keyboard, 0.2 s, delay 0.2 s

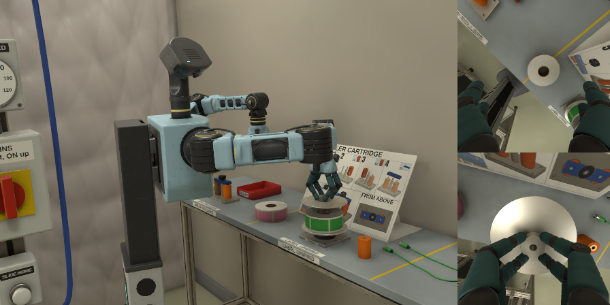R 292 433 1446, 1 100 1, 74 0 -68, 19, tips 19 -18 129, 19 16 129, -19 14 129, -19 -15 129. L 100 352 1703, 0 100 0, 99 0 -15, 112, tips 19 79 123, 19 -79 123, -19 -79 123, -19 79 123. Base. Camera 583, -1 18 98, 100 5 0

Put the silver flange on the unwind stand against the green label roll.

R> d1 f5 x15 middle 0 -1 -1 L> d1
